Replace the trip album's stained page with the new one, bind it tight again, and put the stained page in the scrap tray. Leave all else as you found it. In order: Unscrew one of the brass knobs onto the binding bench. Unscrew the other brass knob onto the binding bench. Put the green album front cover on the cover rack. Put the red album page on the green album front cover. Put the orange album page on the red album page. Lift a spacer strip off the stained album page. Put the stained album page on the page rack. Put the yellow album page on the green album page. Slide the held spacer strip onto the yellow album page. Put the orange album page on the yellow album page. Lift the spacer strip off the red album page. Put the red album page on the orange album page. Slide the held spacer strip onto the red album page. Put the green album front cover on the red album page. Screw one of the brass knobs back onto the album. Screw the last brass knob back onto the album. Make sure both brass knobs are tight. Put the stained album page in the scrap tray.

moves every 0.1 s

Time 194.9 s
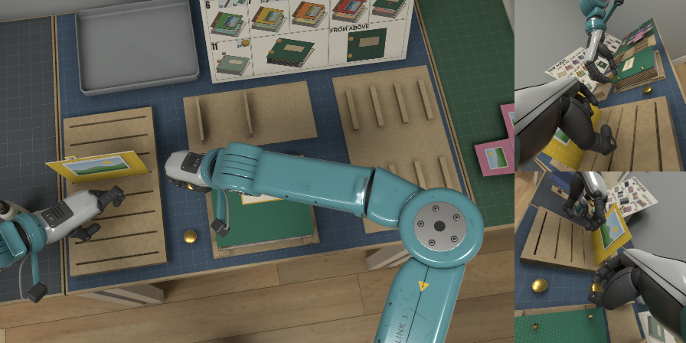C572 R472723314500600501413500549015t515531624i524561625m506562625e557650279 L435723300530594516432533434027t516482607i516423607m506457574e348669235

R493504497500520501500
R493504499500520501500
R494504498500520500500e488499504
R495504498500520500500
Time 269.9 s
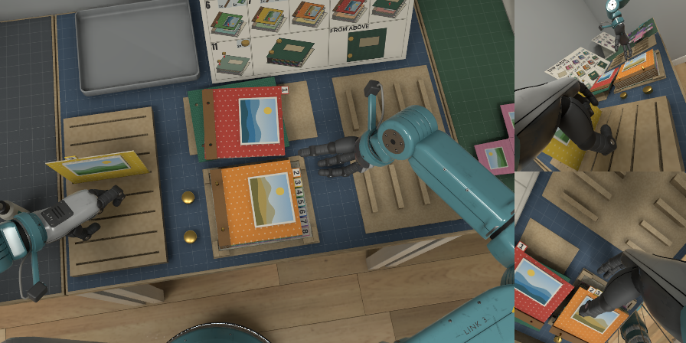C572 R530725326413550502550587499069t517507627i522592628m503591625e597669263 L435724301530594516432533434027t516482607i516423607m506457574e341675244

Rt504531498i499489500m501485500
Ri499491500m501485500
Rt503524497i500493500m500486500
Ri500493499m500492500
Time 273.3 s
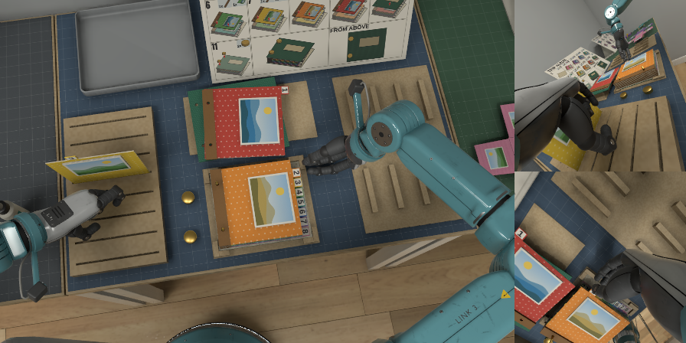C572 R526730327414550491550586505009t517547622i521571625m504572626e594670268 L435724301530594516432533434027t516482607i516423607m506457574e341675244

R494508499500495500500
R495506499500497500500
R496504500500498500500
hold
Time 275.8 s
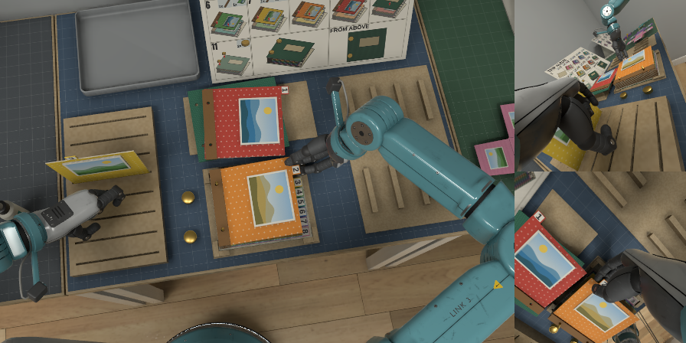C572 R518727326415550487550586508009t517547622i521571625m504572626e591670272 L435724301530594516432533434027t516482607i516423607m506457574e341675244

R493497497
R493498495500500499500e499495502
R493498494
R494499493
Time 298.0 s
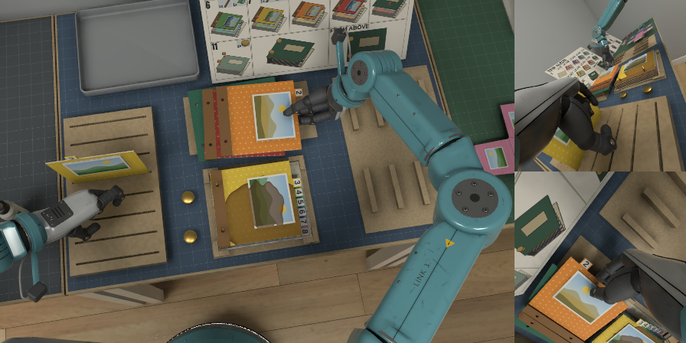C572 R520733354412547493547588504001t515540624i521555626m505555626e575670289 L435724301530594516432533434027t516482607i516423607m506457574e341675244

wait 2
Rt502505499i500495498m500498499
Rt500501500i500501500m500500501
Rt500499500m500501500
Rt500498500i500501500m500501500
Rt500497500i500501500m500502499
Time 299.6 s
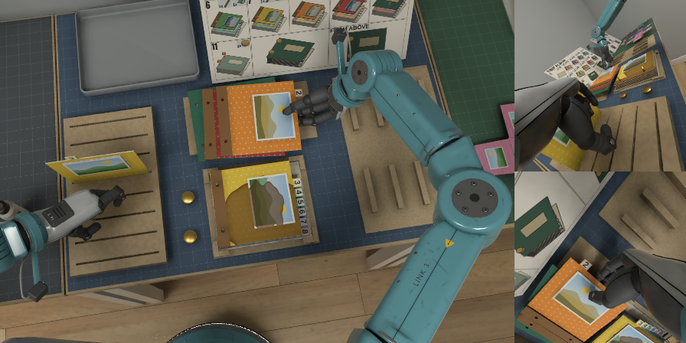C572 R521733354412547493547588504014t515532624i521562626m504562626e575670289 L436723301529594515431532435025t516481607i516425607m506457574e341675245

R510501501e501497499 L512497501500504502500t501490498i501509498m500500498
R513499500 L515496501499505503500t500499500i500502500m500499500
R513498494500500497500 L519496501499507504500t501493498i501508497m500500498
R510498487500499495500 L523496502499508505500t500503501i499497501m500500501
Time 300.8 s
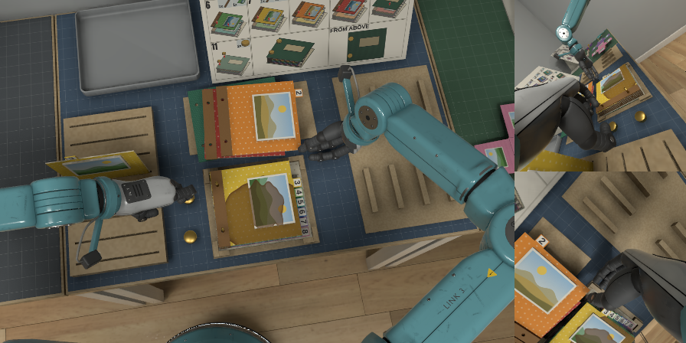C572 R528733333421561490560580508020t515529624i521565626m504565626e588664276 L464720303513599504408513463022t517479606i516427608m506456574e365662274

R497504477499499497500 L525502504499508505500
R495503478500499497500 L524502505499508504500
R495502481 L524504504500507504500
R494501485500499498500 L524506505500507504500
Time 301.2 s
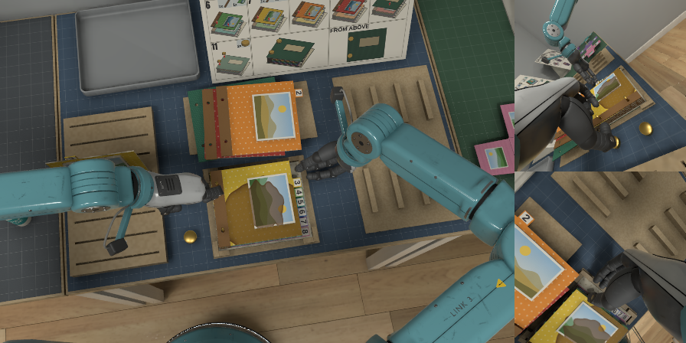C572 R526734324423563489563577509020t515529624i521565626m504565626e591664272 L474722305507600502404507474022t517479606i516427608m506456574e377661281

R495502490 L523509506499507504500
R496502493 L521511506499507504500
R498501496 L519514504500507504500
L516515503500507503500
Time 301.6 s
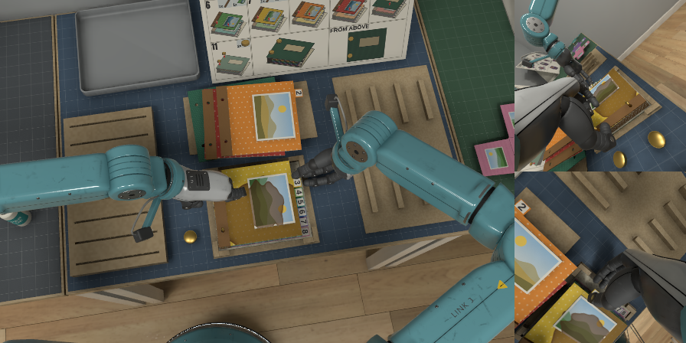C572 R525735322424564489564577509020t515529624i521565626m504565626e591665271 L483727307501600500401501485022t517479606i516427608m506456574e389665286

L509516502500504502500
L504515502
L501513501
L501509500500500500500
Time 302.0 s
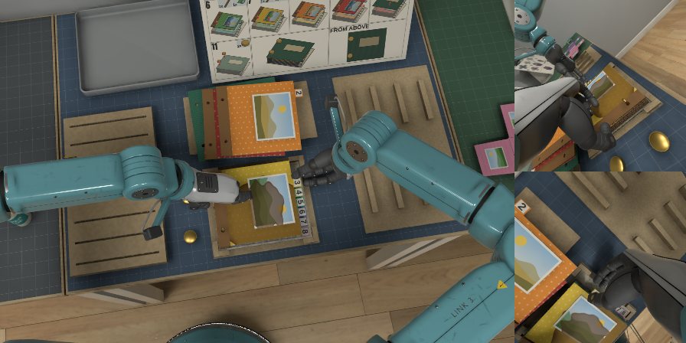C572 R525735322424564488564577509020t515529624i521565626m504565626e591665271 L485733308499600500401499487022t517479606i516427608m506456574e393669287

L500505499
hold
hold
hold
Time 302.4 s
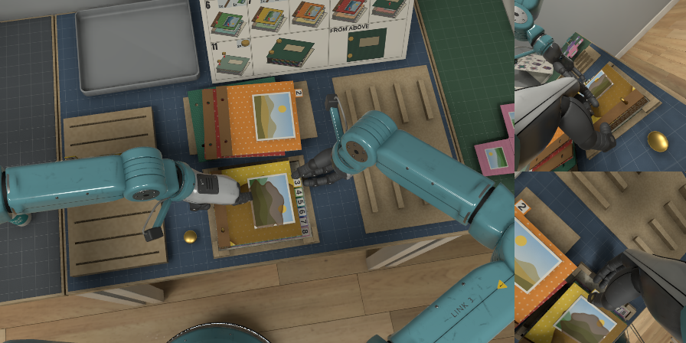C572 R525735322424564488564577509020t515529624i521565626m504565626e591665271 L485734307499600500401499487022t517479606i516427608m506456574e393670287

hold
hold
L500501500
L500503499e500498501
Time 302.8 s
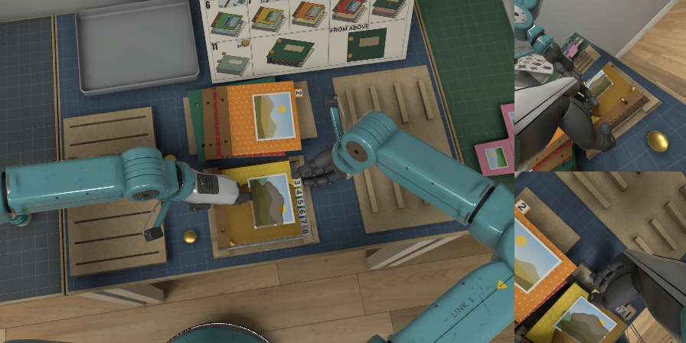C572 R525735322424564488564577509020t515529624i521565626m504565626e591665271 L485734307499600500401499487022t517479606i516427608m506456574e393670287

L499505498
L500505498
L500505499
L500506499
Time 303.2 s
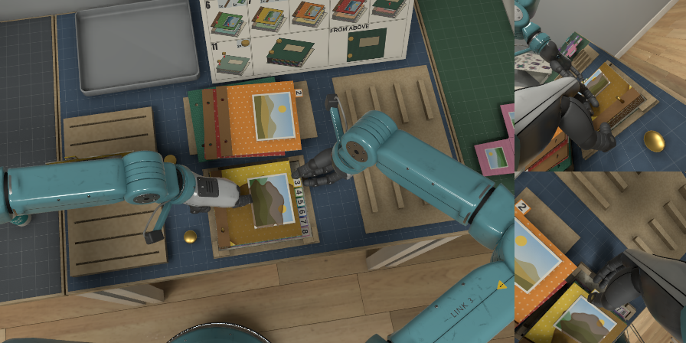C572 R525735322424564489564577509020t515529624i521565626m504565626e592665271 L485736307499600500401499487022t517479606i516427608m506456574e393670287

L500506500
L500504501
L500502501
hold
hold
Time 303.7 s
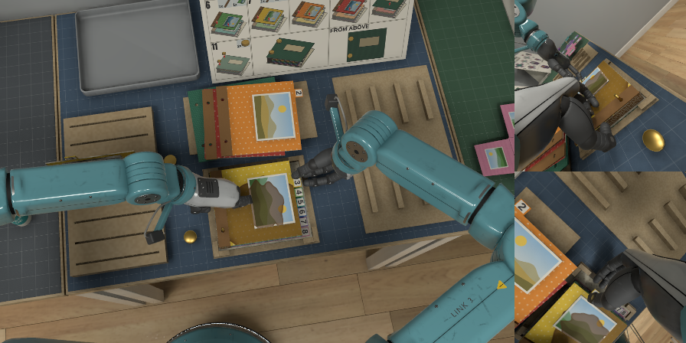C572 R525735322424564488564577509020t515529624i521565626m504565626e592665271 L485738307499600500401499487022t517479606i516427608m506456574e394671287

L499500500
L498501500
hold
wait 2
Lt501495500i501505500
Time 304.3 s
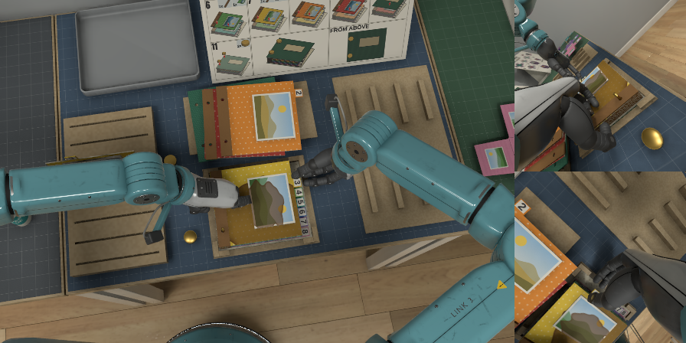C572 R525735322424564488564577509020t515529624i521565626m504565626e592665271 L484738307499600500401499487022t517479606i516427608m506456574e393671287

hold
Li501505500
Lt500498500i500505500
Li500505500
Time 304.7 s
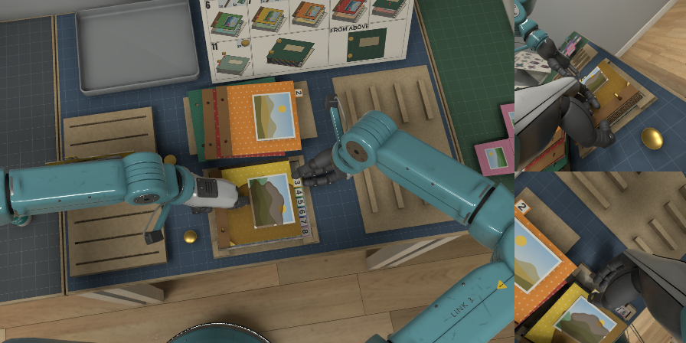C572 R525735322424564488564577509020t515529624i521565626m504565626e592665271 L484738307499600500401499487014t517474607i517433608m506456574e393671287

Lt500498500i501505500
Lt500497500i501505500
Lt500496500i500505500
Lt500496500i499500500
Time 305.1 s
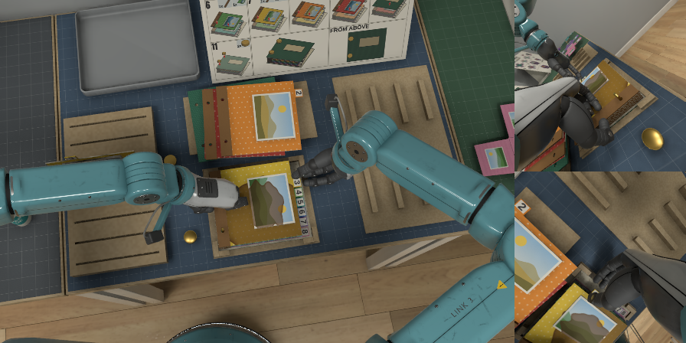C572 R525735322424564488564577509020t515529624i521565626m504565626e592665271 L484738307499600500401499487009t517471607i518438608m506456574e393671287

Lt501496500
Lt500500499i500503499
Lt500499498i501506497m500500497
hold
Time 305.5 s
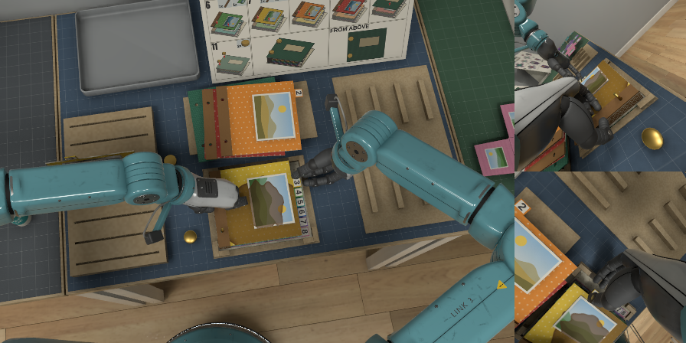C572 R525735322424564488564577509020t515529624i521565626m504565626e592665271 L484738307499600500401499487008t517471607i518438608m506456573e393671287

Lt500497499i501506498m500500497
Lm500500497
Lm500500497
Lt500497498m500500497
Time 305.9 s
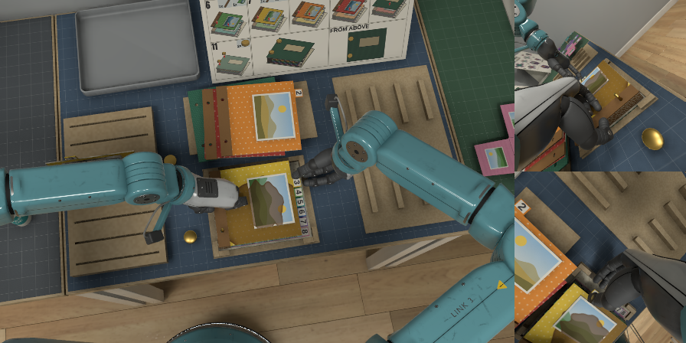C572 R525735322424564488564577509020t515529624i521565626m504565626e592665271 L484738307499600500401499487008t517470607i518438609m506456569e393671287

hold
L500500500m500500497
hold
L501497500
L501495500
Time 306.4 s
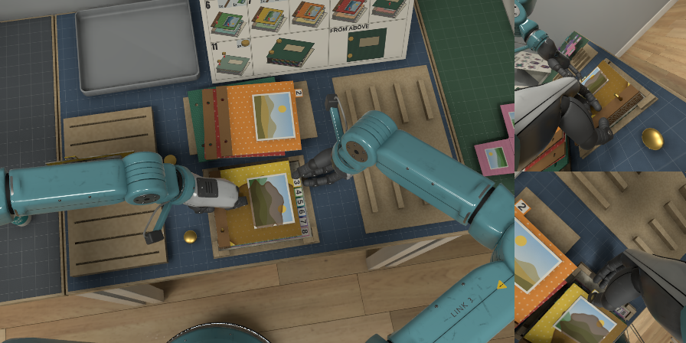C572 R525735322424564488564577509020t515529624i521565626m504565626e591665271 L484738307499600500401499487008t517470607i518438609m506456565e393671287

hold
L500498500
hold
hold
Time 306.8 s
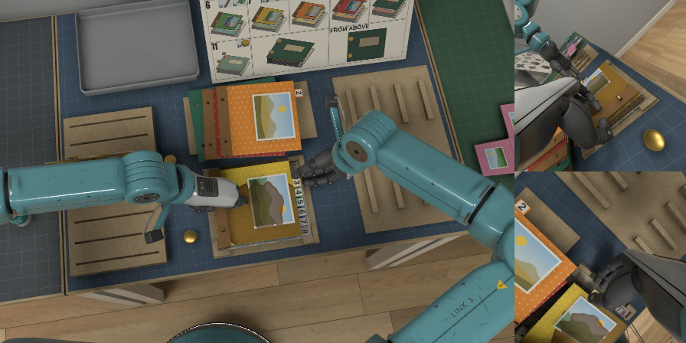C572 R525735322424564488564577509020t515529624i521565626m504565626e591665271 L484736307499600500401499487008t518470607i518438609m506456565e393670287

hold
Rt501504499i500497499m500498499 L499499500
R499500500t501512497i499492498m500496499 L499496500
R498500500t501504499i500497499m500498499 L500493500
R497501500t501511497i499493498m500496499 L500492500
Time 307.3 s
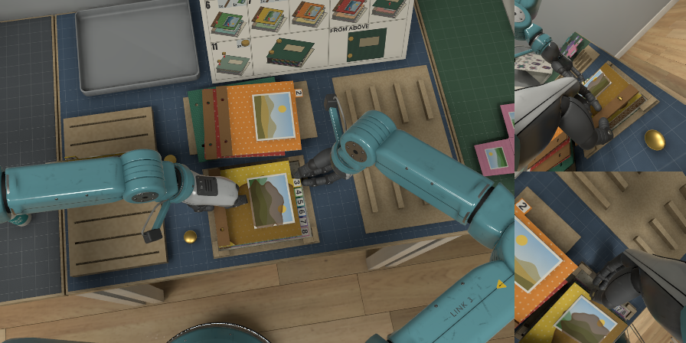C572 R524735322424564488564577509009t515537623i521560624m504562625e591665272 L484734307499600500401499487008t517470607i518438609m506456565e393670287

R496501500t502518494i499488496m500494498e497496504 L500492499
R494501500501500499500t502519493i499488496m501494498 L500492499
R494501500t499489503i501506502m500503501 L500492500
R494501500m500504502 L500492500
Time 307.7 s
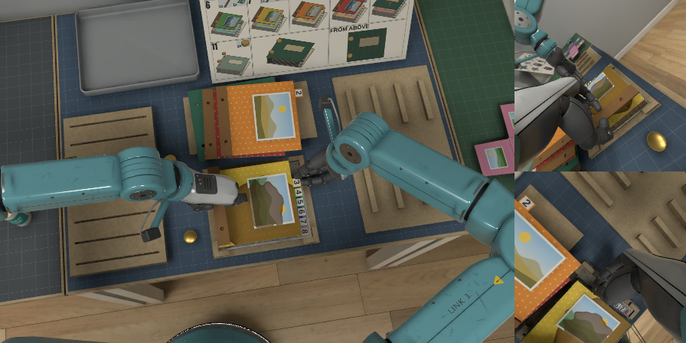C572 R522735322425565489564576510000t516543621i521556624m504560624e590664273 L484731307499600500401499487008t518470607i518438609m506456565e392668287

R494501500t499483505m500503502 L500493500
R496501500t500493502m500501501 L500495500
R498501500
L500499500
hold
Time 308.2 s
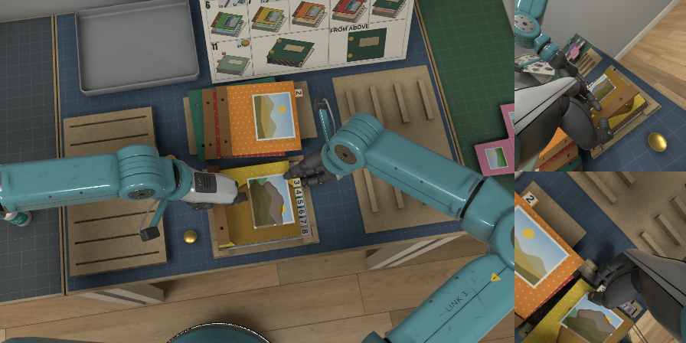C572 R521736322425565489564576510015t515531625i521561625m504562626e589664274 L484729307499600500401499487008t518470607i518438609m506456565e392667287

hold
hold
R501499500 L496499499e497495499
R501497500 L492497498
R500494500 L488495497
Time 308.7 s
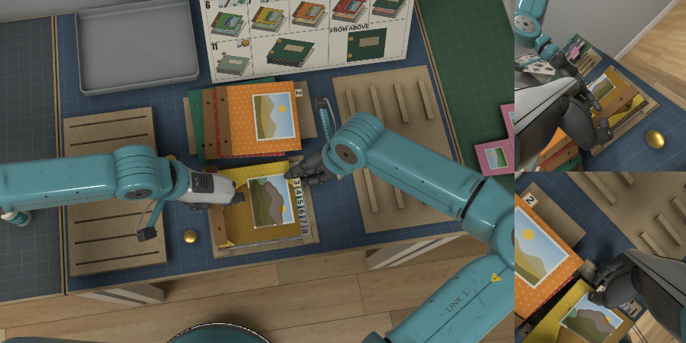C572 R521735322425565489564576510015t515531625i521561625m504562626e590664274 L483729306499600500401499487008t518470607i518438609m506456565e391665287

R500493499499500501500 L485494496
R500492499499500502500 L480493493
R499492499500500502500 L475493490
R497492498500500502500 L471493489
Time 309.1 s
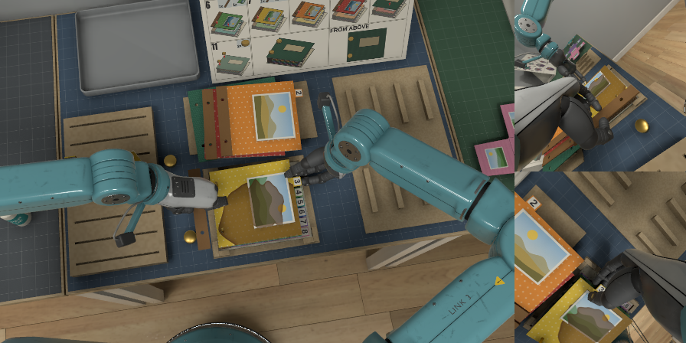C572 R521732321423563489563577509015t515531625i521561625m504562626e590663273 L474726304499600500401499487008t518470607i518438609m506456565e382664284

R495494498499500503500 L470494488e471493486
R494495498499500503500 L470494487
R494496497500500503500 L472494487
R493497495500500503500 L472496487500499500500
